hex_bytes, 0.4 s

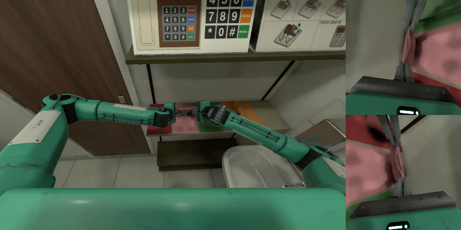R 126 521 486, -41 55 73, -3 -81 59, 5. L 17 524 480, 33 55 77, 3 81 -59, 4. Base. Head 0 50. Camera 1626, 0 77 64, 100 0 0

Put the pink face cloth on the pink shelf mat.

85B710724800800800FC68538EC726800800800FFF800800800800800
